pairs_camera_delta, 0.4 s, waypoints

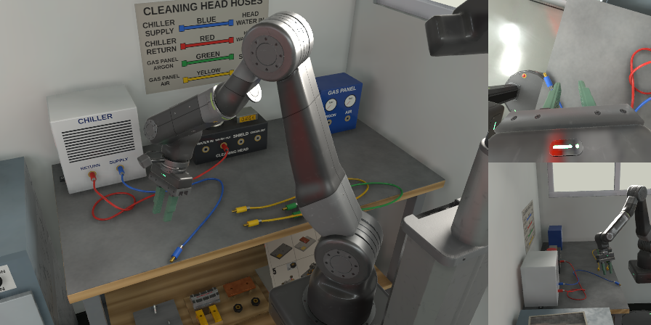R -208 128 1095, -27 92 28, -71 -39 58, 34. Base. Camera 802, 0 -84 -54

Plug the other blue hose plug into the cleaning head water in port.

position x=+39 y=+53 z=-24 rotation rx=+0.1 ry=-18.7 rz=-12.2 | base forward=+0 left=+0 turn_left=+0.0
